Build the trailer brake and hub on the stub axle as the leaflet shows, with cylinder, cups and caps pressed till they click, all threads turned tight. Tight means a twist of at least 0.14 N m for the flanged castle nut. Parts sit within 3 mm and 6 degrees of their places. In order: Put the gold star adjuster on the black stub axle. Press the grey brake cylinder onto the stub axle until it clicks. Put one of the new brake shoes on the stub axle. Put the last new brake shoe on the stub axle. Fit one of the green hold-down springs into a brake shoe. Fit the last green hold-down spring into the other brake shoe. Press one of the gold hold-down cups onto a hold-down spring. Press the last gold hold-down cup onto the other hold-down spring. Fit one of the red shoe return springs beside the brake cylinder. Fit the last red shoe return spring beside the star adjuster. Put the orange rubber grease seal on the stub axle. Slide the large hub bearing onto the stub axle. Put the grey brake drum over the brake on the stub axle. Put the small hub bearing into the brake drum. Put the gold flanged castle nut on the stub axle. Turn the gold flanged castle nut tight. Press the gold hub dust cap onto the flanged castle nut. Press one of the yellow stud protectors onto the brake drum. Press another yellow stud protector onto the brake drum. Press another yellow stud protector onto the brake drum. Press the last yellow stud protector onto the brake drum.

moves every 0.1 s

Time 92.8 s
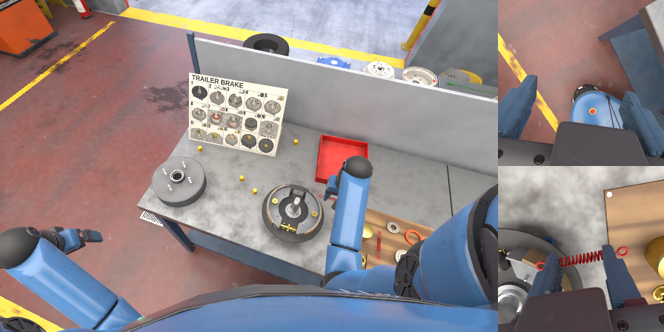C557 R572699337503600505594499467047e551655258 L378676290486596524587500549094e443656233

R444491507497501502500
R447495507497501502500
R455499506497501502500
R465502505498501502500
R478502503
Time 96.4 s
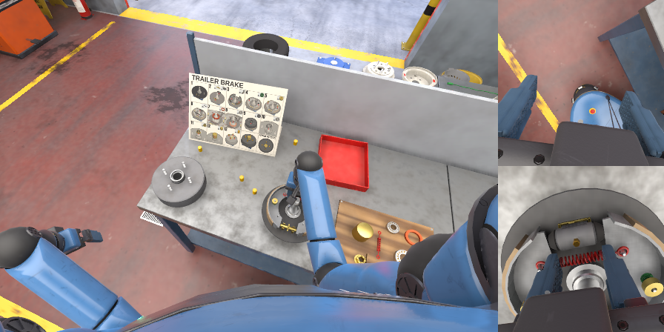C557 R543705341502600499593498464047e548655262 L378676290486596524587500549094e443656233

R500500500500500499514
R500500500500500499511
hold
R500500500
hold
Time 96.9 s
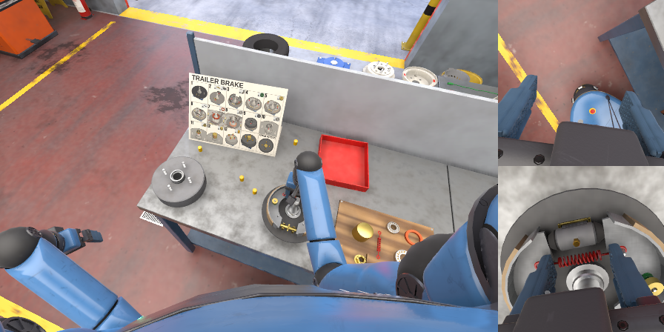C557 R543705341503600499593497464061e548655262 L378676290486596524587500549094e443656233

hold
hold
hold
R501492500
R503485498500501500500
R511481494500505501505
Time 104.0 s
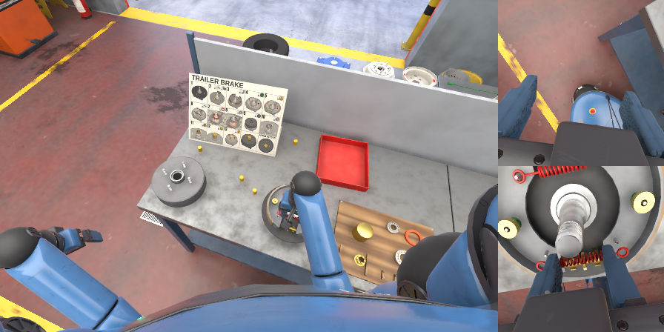C557 R535698319500600500594500465047e551655243 L378676290486596524587500549094e443656233

R500502500500499500500
R500506500
R500510500500499500500
R500514499
R500513499
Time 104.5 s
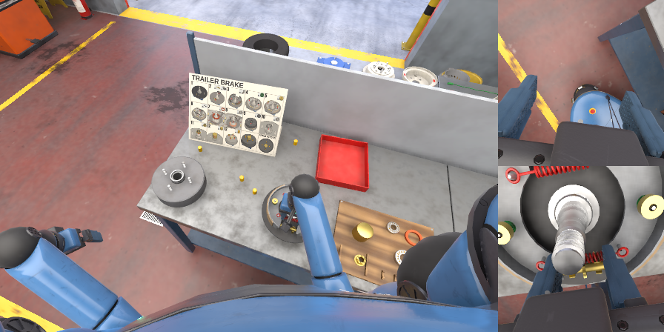C557 R536703319500600500594500466047e551655242 L378676290486596524587500549094e443656232

R500510500
R500507500
R500504500
hold
hold
hold
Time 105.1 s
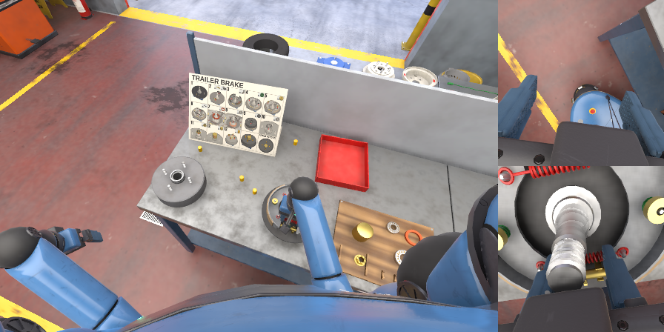C557 R536705319500600500594500466047e551655242 L378676290486596524587500549094e443656233

R500500500501500500514
R500500500500500500511
hold
hold
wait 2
R500499500
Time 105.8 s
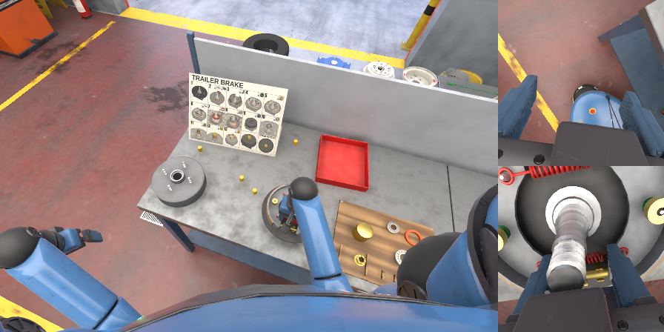C557 R535705319500600500594500466058e551655242 L378676290486596524587500549094e443656232

hold
hold
hold
R500493500
R500484500501500500504
R501473501502500500500
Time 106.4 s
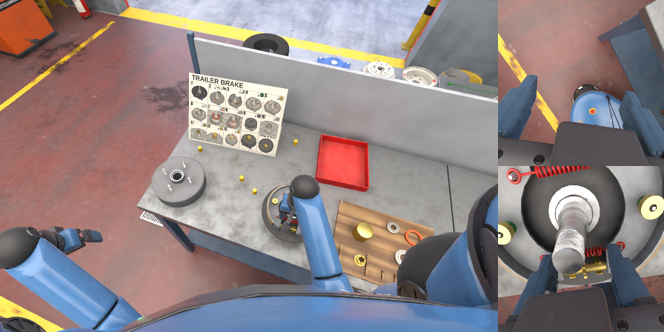C557 R536700319500600501594500466058e551655242 L378676290486596524587500549094e443656232

R504463503503500500500
R510455508508499500500
R518453512513499500500
R528457513514498499500
R538465512513496497505
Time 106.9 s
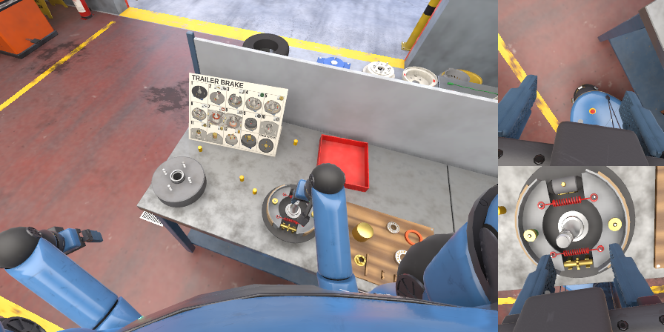C557 R545677325500598521595506470067e550655242 L378676290486596524587500549094e443656233

R547481509508495495500
R553498505502494495503
R556511501498493496500
R558518497496492497503
R558520493497492498500
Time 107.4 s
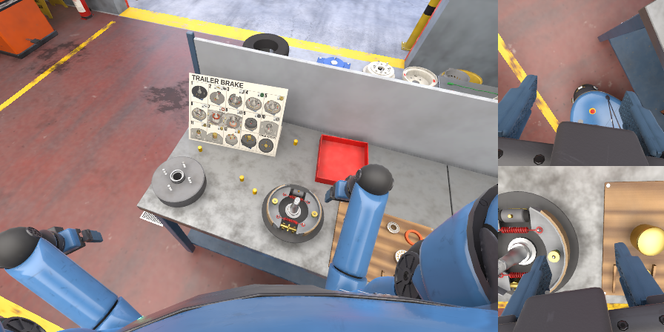C557 R575679326503598522599501483073e547655244 L378676290486596524587500549094e443656232

R557521491501493498503
R556521489505493498500
R555520488507492499500
R555519486507492499500
R555520485508493499500
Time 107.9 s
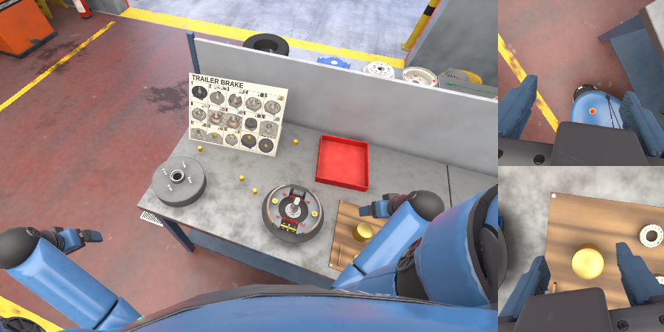C557 R605690319500595532600501498076e547656249 L378676290486596524587500549094e443656233

R555520484508493499500
R554520483508492499500
R554520483508492499500
R553520482507493500500
R549519482506494500500
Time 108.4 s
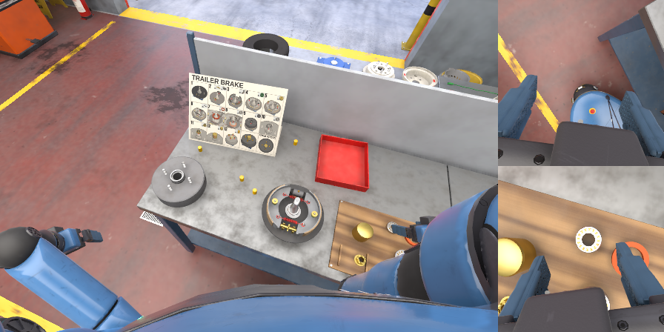C557 R634701310494589546599501513076e561655255 L378676290486596524587500549094e443656233

R545518482505495500500
R538518485504497500500
R529517489
R517514493
R508509496
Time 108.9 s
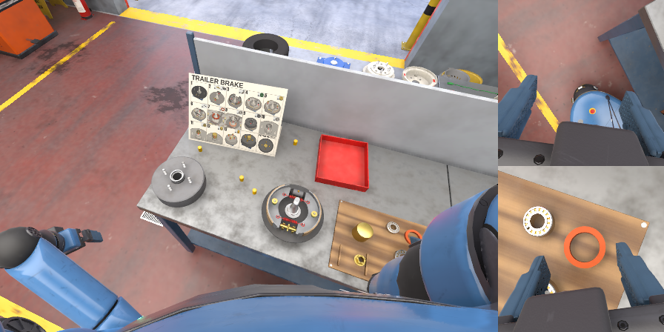C557 R650709304491586550599500517076e577651257 L378676290486596524587500549094e443656233

R503504498
hold
R500500500
hold
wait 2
R500506504
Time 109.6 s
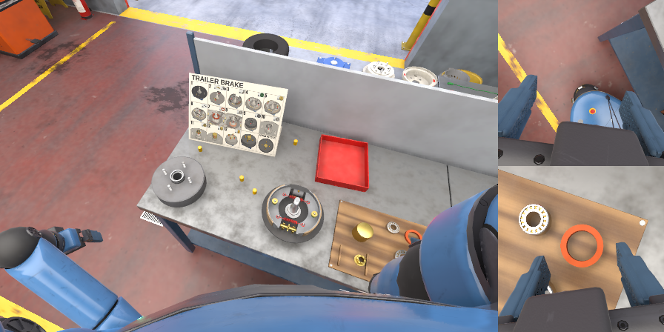C557 R651710304492587549599500517076e578651257 L378676290486596524587500549094e443656233

R499513508
R498518511
R498520512
R499516509
R499509505
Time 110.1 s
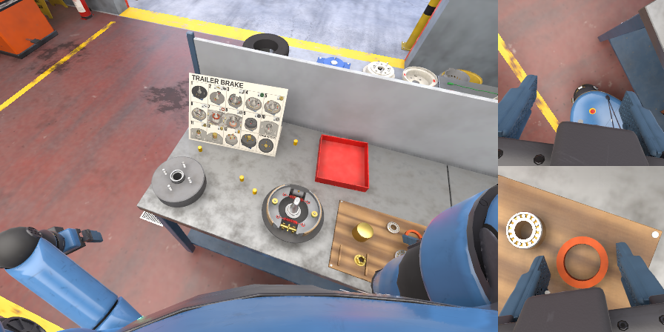C557 R650719309491587549599500517076e580650259 L378676290486596524587500549094e443656232

R499503502
hold
hold
R500500500500499500468
hold
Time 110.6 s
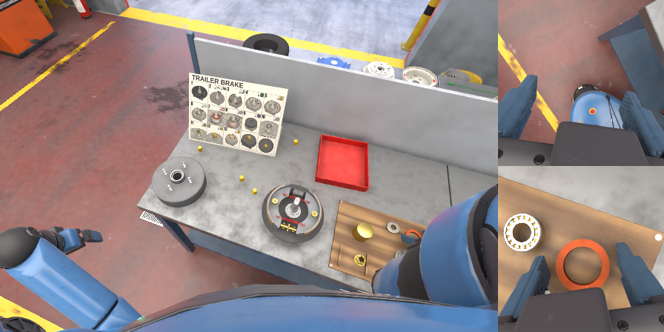C557 R650720310491587549598500517076e580650259 L378676290486596524587500549094e443656233

hold
hold
hold
hold
hold
hold
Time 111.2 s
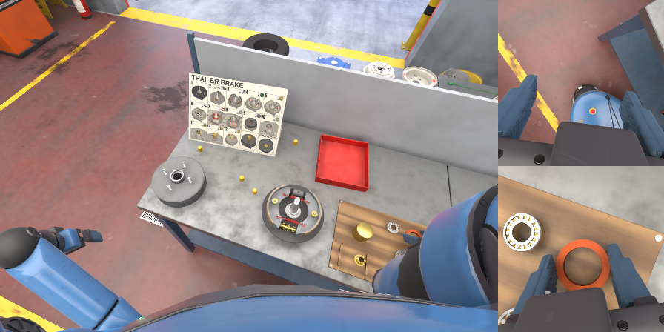C557 R650720310491587549598500518058e580650259 L378676290486596524587500549094e443656233

R498495500
R495489501
R484482506
R472477513
R461475520
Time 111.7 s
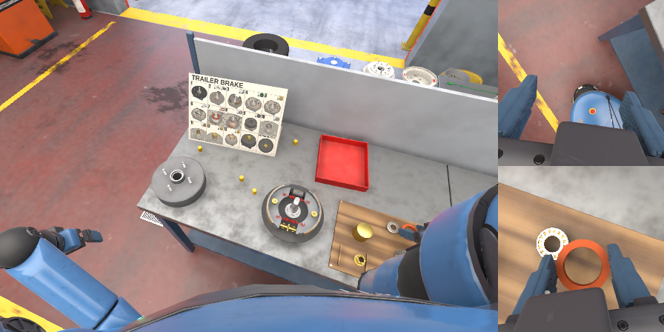C557 R641711314492587549598499517058e572652259 L378676290486596524587500549094e443656233

R453474525
R450474530
R450475532
R451477533
R451478533
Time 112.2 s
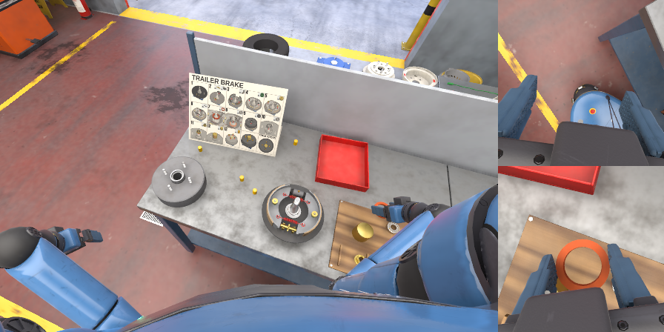C557 R617699328492587549598499517058e556655255 L378676290486596524587500549094e443656232

R450479533
R448480531
R446481527
R444482521
R441483513
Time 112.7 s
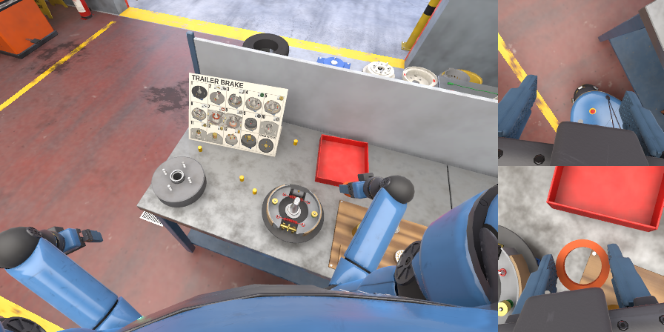C557 R585687344492587549598499517058e549656250 L378676290486596524587500549094e443656232

R439485505
R440487496
R441489488
R444491482
R450492478
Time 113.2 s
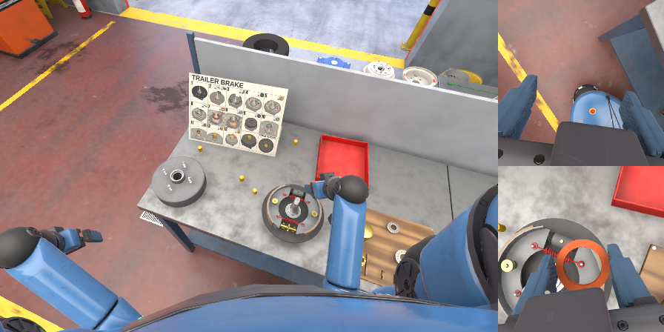C557 R553681339492587549599499517058e547654236 L378676290486596524587500549094e443656233

R458494478
R466496481
R477498487
R487499493
hold
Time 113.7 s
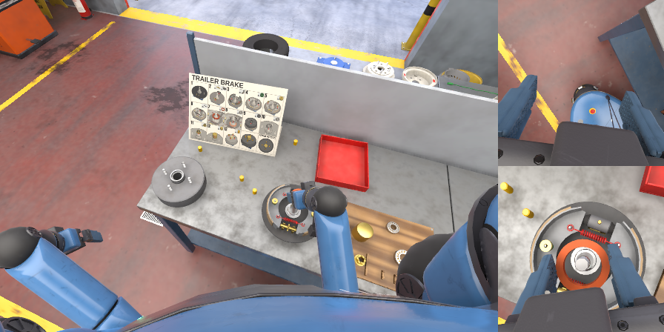C557 R539680332491586550598500518058e551652227 L378676290486596524587500549094e443656233

R499500500
hold
hold
R499501499500501500500
R499503499
R499509500
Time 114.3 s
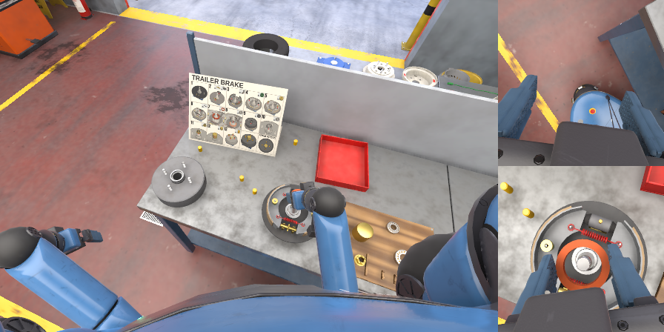C557 R539680332492587549599500517058e552652226 L378676290486596524587500549094e443656233

R499516500
R499523500
R500527500
R500530499
R500530499
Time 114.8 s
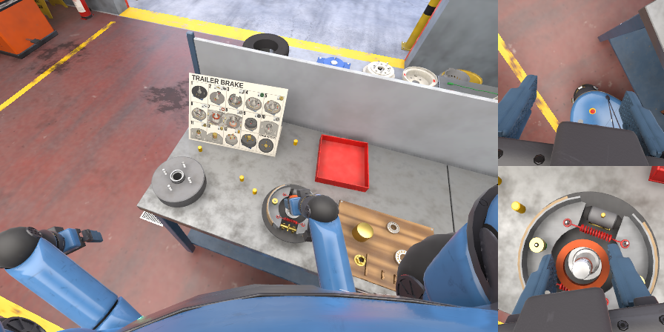C557 R539693332492587549599500517058e552652224 L378676290486596524587500549094e443656233

R500528499
R500525500
R500519500
R500512500
R500508499
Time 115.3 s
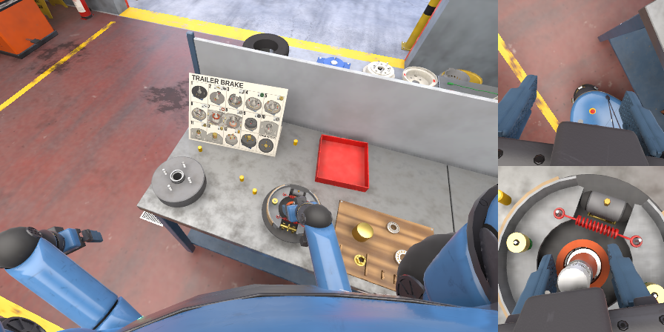C557 R539705332492586550599500517058e552651223 L378676290486596524587500549094e443656233

R500506499
R500506499
hold
hold
hold
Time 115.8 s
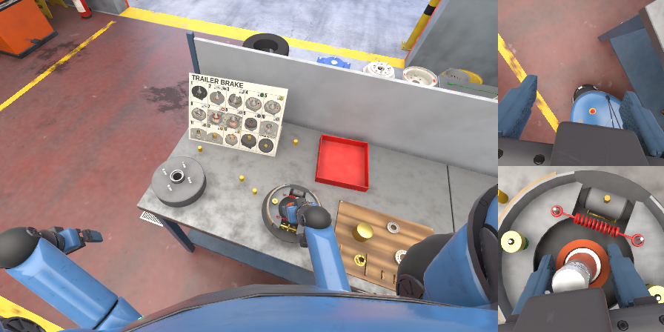C557 R539707332492586550599500517058e552651223 L378676290486596524587500549094e443656232

R500500500500500500514
R500500500500500500511
hold
hold
R500499500
hold
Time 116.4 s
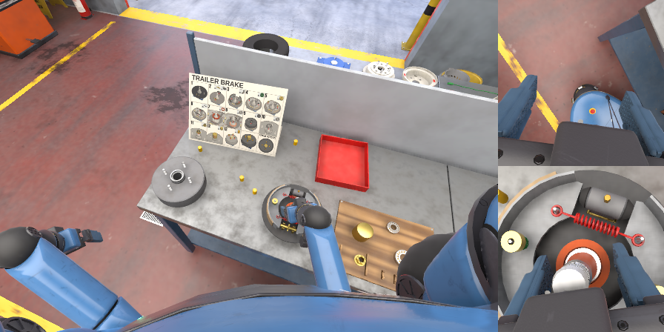C557 R539707332492586550599500517069e552651223 L378676290486596524587500549094e443656232

hold
hold
R500493500
R500484500
R500472500
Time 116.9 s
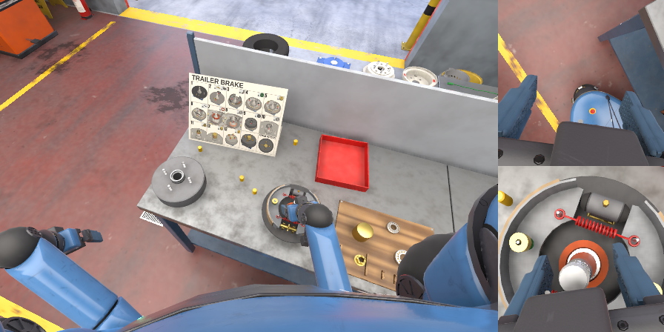C557 R539704332492586550599500517069e552651223 L378676290486596524587500549094e443656233

R500462500
R501457501
R503456503500500500504
R511461509499500500500
R521468515
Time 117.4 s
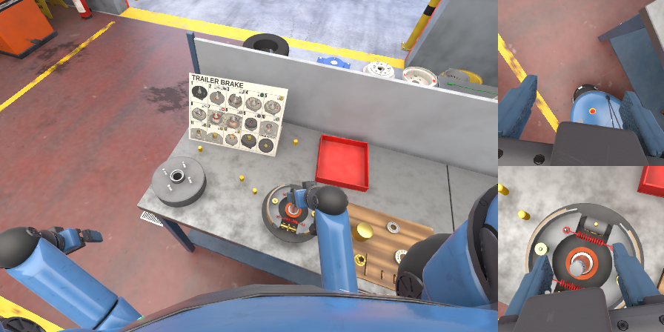C557 R543680334492587549599500517073e551653228 L378676290486596524587500549094e443656233

R535481518498500499500
R546493518497500499500
R553505512497500499500
R557513503497500499500
R558516493496501499500
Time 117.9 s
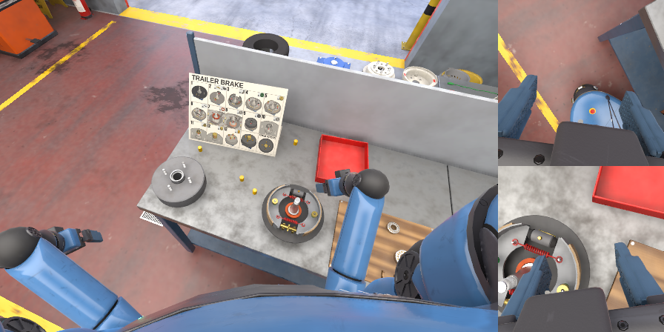C557 R569680339492589545599500517073e547655242 L378676290486596524587500549094e443656232

R557517485495501499506
R554518478495500499500
R552518472495500498503
R549519467495501498500
R546519464495501498500
